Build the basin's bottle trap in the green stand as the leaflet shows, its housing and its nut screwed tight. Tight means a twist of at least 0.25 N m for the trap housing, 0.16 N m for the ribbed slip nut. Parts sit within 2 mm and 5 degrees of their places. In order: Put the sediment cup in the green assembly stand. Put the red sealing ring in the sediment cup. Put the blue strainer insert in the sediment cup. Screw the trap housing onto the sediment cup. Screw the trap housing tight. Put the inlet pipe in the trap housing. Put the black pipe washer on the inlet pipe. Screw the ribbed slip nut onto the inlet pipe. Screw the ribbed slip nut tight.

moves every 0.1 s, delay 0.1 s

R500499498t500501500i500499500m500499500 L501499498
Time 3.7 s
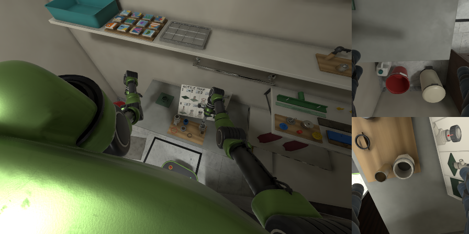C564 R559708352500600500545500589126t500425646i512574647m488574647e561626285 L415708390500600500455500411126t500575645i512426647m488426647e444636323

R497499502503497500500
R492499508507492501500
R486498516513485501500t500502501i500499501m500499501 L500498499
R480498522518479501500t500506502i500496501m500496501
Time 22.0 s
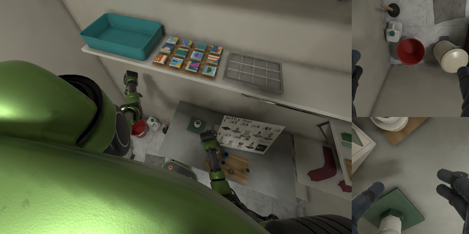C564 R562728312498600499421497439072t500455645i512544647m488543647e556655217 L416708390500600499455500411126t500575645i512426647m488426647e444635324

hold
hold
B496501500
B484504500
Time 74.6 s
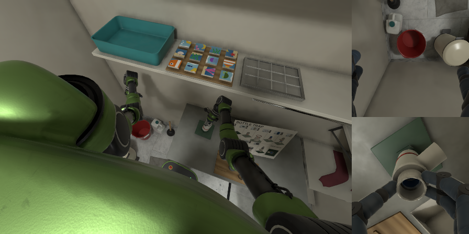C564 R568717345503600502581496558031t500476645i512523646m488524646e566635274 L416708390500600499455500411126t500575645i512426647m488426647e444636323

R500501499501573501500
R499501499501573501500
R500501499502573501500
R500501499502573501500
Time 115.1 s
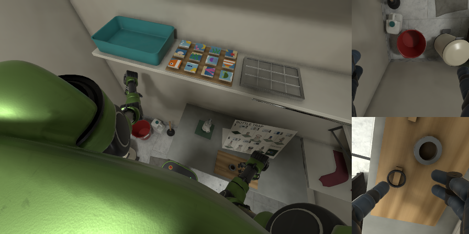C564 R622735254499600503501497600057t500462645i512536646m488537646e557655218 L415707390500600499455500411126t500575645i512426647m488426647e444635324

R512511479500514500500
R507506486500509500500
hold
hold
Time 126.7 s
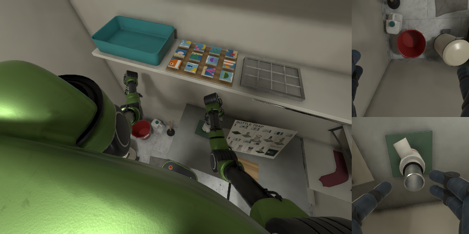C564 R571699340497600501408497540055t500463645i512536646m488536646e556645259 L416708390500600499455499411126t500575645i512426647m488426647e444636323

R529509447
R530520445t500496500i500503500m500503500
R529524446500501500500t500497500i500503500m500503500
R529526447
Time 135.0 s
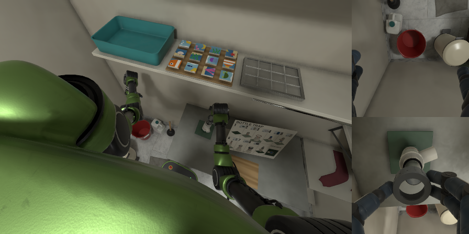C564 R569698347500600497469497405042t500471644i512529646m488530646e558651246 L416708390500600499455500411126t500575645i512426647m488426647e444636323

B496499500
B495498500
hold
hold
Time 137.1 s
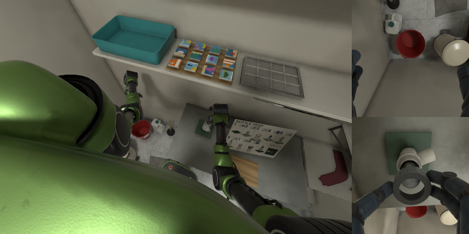C564 R569700347500600497468497405042t500471644i512529646m488530646e558651245 L416708390500600499455500411126t500575645i512426647m488426647e444636323

R501506499
R501506499
R501506498
R500507498
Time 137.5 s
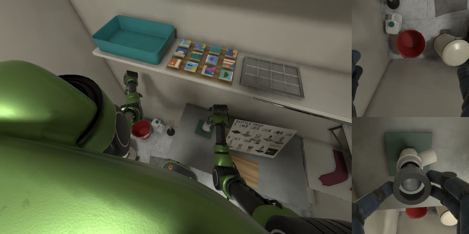C564 R569702347500600497468497405042t500471644i512529646m488530646e558651245 L416708390500600499455500411126t500575645i512426647m488426647e444636323

R500507498
R500507499t500514497m500485496
R500506499
R501506499
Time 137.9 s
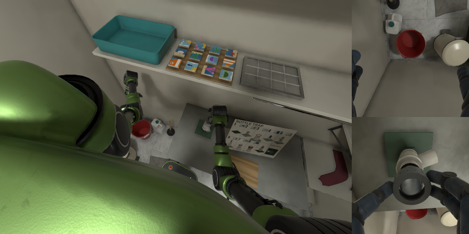C564 R569705347500600497468497405042t500471644i512529646m488530646e558651245 L416708390500600499455500411126t500575645i512426647m488426647e444636323

R501506498
R501507498
R500507498
R500507499
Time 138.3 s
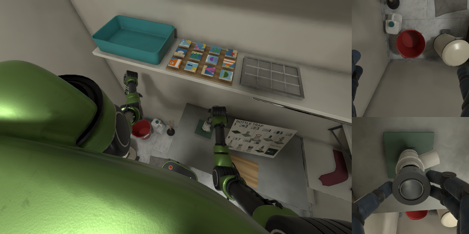C564 R569707347500600497468497405042t500470645i512529646m488529646e558651245 L416708390500600499455500411126t500575645i512426647m488426647e444636323

R500506499
R500506499
R501506498
R501506498
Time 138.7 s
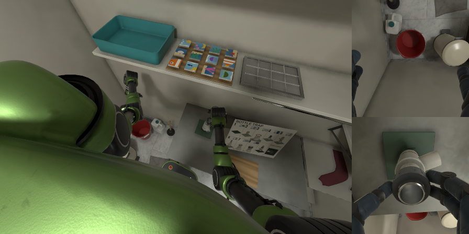C564 R569709347500600497468497405042t500470645i512529646m488529646e558651245 L416708390500600499455500411126t500575645i512426647m488426647e444636323

R501506498
R500507499
R500507499
R500507499
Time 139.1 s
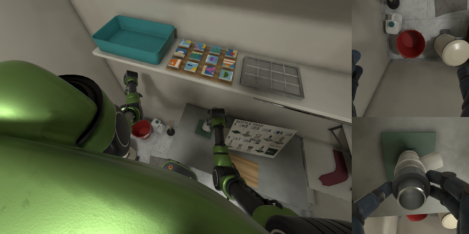C564 R569712347500600497468497405042t500470645i512529646m488529646e558651245 L416708390500600499455500411126t500575645i512426647m488426647e444636323

R500506499
R501505498
R501503498
hold
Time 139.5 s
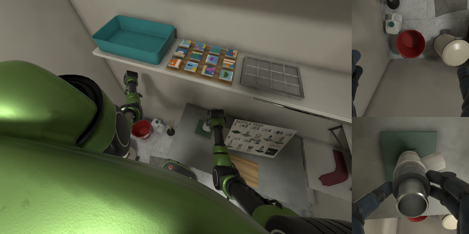C564 R569714347500600497468497405042t500470645i512529646m488529646e558651245 L416708390500600499455500411126t500575645i512426647m488426647e444636323

hold
R499500498500502500500
R499500499500505501500
R499500499500515501500
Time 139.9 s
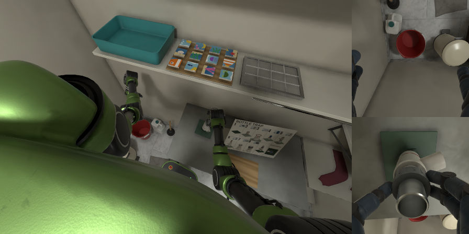C564 R569714347499600498467498406042t500470645i512529646m488529646e558651246 L416708390500600499455500411126t500575645i512426647m488426647e444636323

R500500498500527500500
R500500497500544500500
R501500497500559500500
R501500498500568500500
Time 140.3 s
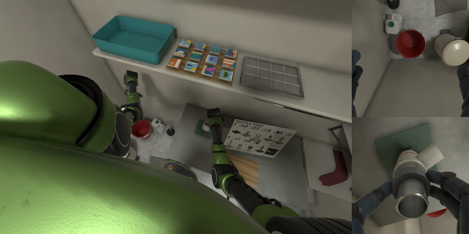C564 R569714347498600498436497423042t500470645i512528646m488529646e557650247 L416708390500600499455500411126t500575645i512426647m488426647e444636323

R501500499500571499500
R501500499499572499500
R501500498499572499500
R501500497499572500500
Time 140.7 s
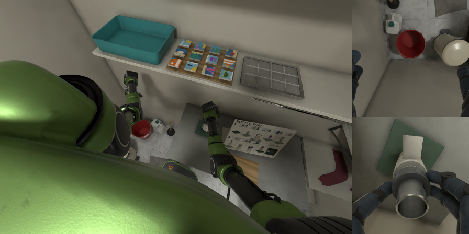C564 R569715347497600501400497507042t500470645i512528646m488529646e555644262 L416708390500600499455500411126t500575645i512426647m488426647e444636323

R501500497499572500500
R501500497499572500500
R500500497499572501500
R500500497499572501500
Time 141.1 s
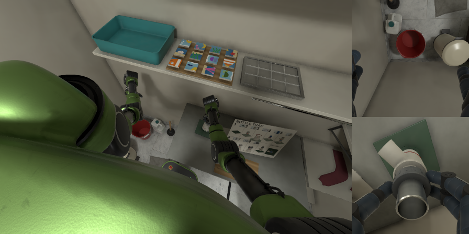C564 R569715347499600503432497573041t500470645i512528646m488529646e556637272 L416708390500600499455500411126t500575645i512426647m488426647e444636323

R500500497499572501500
R500500497499572501500
R500500497499572502500
R500500497500572502500
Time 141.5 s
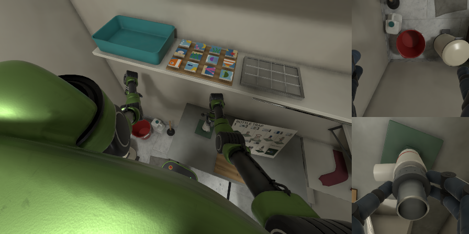C564 R569715347502600503510497599041t500470645i512528646m488529646e561630280 L416708390500600499455500411126t500575645i512426647m488426647e444636323

R500500498500573502500
R500500498501573502500
R499500498501573502500
R499501498501572501500
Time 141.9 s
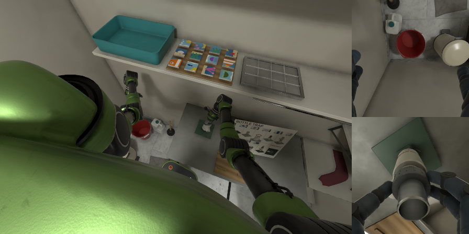C564 R569715347504600501587496548041t500470645i512528646m488529646e566637272 L416708390500600499455499411126t500575645i512426647m488426647e444636323

R499501499501572501500
R500501499501572501500
R500501499502573501500
R501501499502573501500
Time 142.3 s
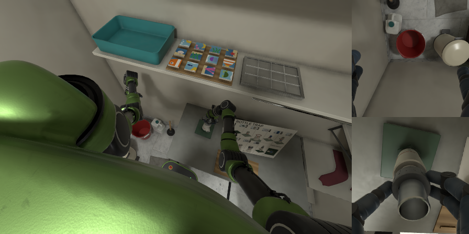C564 R568715347504600498597496476041t500470645i512528646m488529646e566643262 L416708390500600499455500411126t500575645i512426647m488426647e444636323

R500501499502572500500
R501501499501570500500
R501501499502566500500
R500500500502549500500
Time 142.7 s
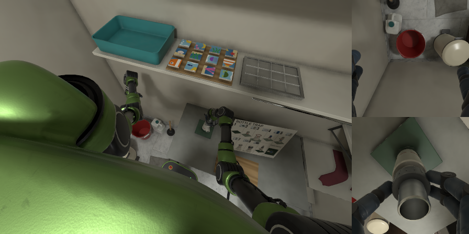C564 R569715347501600496546496411041t500470645i512528646m488529646e562649249 L416708390500600499455500411126t500575645i512426647m488426647e444636323

R500500500502527499500
hold
hold
hold
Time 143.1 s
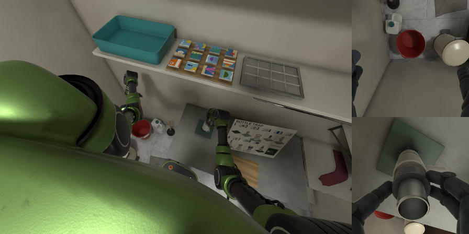C564 R569715347500600498515498401041t500470645i512528646m488529646e560651245 L416708390500600499455500411126t500575645i512426647m488426647e444636323

hold
R500500498t500509498i500493499m500492499
R500500498500495500500t500502500i500499500m500499500
R500500498499477500500t500499500i500501500m500501500
R500501498499456500500t500498500i500502500m500502500
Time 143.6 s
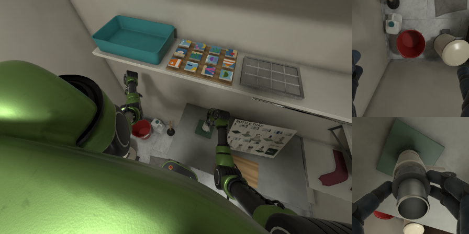C564 R568715347501600498518498402043t500469645i512529646m488530646e560651245 L416708390500600499455500411126t500575645i512426647m488426647e444636323

R500501498500441500500t500497500i500504500m500504500
R500500499501434501500t500494500i500507500m500506500
R500498500501431502500t500494500m500506500
R500498499500430502500
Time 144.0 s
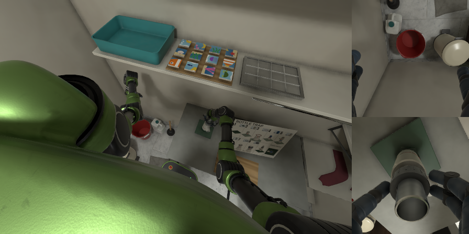C564 R568716347503600498576496435053t500464645i512534646m488534646e562649251 L416708390500600499455499411126t500575645i512426647m488426647e444636323

R500498499500430501500
R500498498500431501500
R500498498500431501500
R501498498499431501500
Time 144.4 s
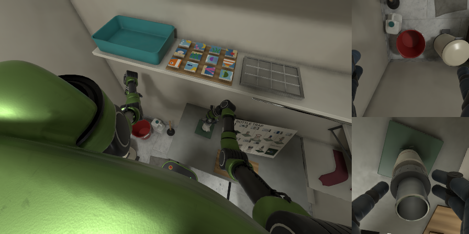C564 R568716347503600501599497512059t500461645i512537646m488537646e566642263 L415708390500600499455500411126t500575645i512426647m488426647e444636323

R501498498499430500500
R501497498499430500500
R500498497499430500500
R501498497499431499500
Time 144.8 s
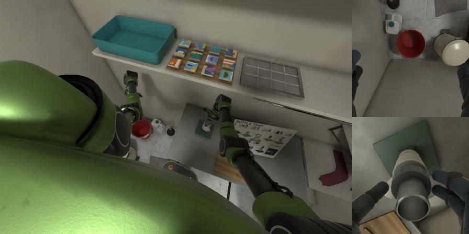C564 R568716346501600503549497587059t500461645i512537646m488537646e565632278 L415708390500600499455499411126t500575645i512426647m488426647e444636323

R501498497499431499500
R501498498499430499500
R502498499500430499500
R502499499500430499500
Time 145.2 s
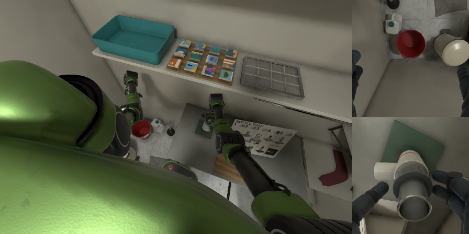C564 R569715346498600503479497598059t500461645i512537646m488537646e561631280 L416708390500600499455499411126t500575645i512426647m488426647e444636323

R502499499500430499500
R502499499501430499500
R501499499501430499500
R501499499501430499500
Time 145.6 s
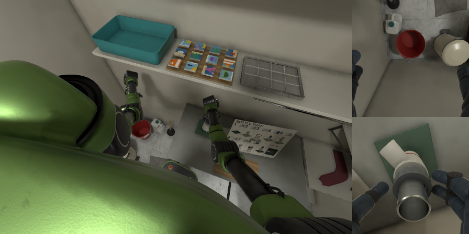C564 R569715346496600501414496550059t500461645i512537646m488537646e556637272 L416708390500600499455499411126t500575645i512426647m488426647e444636323

R501499499501430499500
R501499500502431499500
R501499500502431499500
R500499500502431500500
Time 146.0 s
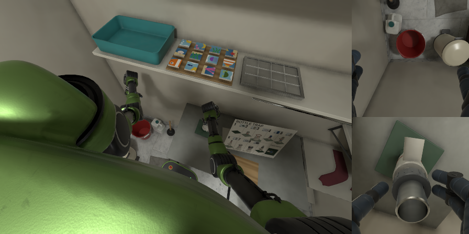C564 R569715347497600498405496470059t500461645i512537646m488537646e555645258 L416708390500600499455500411126t500575645i512426647m488426647e444636323

R500499500502432500500
R500498500502435500500t500501500i500499500m500499500
R501498501503451500500t500510500i500490500m500490500
Rt500512500i500488500m500488500
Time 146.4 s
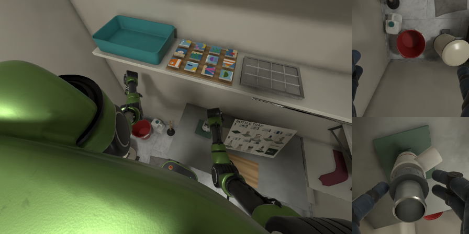C564 R568715347499600496460496408055t500463645i512535646m488535646e557650247 L416708390500600499455500411126t500575645i512426647m488426647e444636323

R501499499502505501500t500512500i500488500m500488500
R501500498501534501500t500500499i500501500m500501500
R500500498500554500500t500506498i500498499m500497499
R501500499500564500500t500513496i500494498m500492498
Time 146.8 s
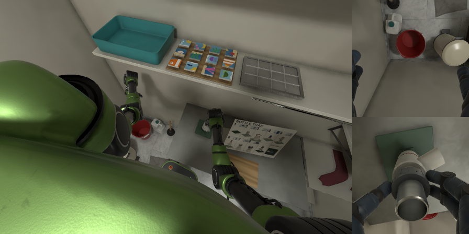C564 R569715347498600497439496421045t500468645i512529646m488531647e557650248 L415708390500600499455500411126t500575645i512426647m488426647e444636323

R501499499500568499500t500515496i500491497m500489497
R502499499500569499500t500516496i500488497m500486497
R501499499500570498500
R501499498500570499500i500489498
